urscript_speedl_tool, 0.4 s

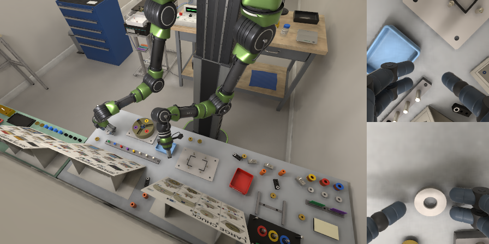R -539 950 615, 0 100 0, 94 0 -34, 46, tips 0 -32 130, 12 31 131, -12 31 131. L -116 849 415, -1 100 1, 22 1 -98, 34, tips 0 26 146, 12 -25 146, -12 -25 146. Base. Camera 1808, -4 81 58, 100 4 0

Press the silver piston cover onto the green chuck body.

speedl(in_tool([0.000, 0.000, 0.000, 0.00, 0.00, 0.00]), a=5) # right
rq_move(160) # right
set_thumb([0.000, 0.000, 0.000]) # right
set_index([0.000, 0.000, 0.000]) # right
set_middle([0.000, 0.000, 0.000]) # right
speedl(in_tool([0.140, 0.146, 0.001, -0.01, 0.01, -0.52]), a=5) # left
rq_move(185) # left
set_thumb([0.000, 0.000, 0.000]) # left
set_index([0.000, 0.000, 0.000]) # left
set_middle([0.000, 0.000, 0.000]) # left
set_base([0.000, 0.000, 0.000])
